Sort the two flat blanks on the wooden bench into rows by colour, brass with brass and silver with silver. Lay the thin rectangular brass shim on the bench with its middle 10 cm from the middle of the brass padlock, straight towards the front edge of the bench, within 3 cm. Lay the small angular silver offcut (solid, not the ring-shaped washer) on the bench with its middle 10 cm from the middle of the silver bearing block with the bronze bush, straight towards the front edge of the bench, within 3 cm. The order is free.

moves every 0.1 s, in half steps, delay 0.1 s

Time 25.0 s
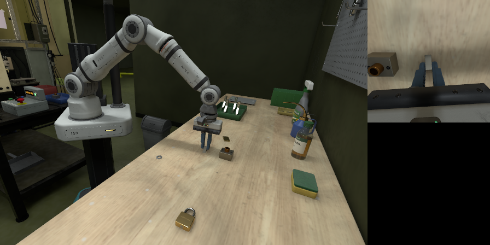C522 R527599422500600501408500539013e454487446

R500500500499490496500
R498500502497486491500
R498500502496482489500
R498500502496480487500
R500500502496476487500
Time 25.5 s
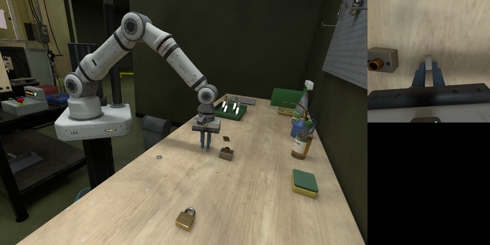C522 R527599422506600498405506529013e453485447

R502500502496474485500
R500498502497472483500
R500498502499470480500
R498500502501468480500
R497500504502468478500
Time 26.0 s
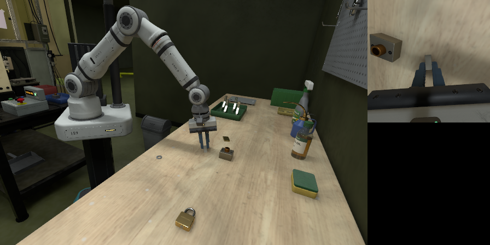C522 R527599423520598499402520506013e449480447

R498500502502468478500
R498500502504468478500
R498500500504468478500
R498500500506470479500
R498500500506472479500
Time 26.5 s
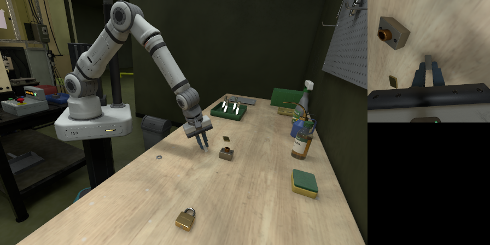C522 R526598423536593508409537483013e445478443

R498500498508474479500
R498500500508478479500
R500500500507482481500
R500502500507486483500
R500500500509490485500
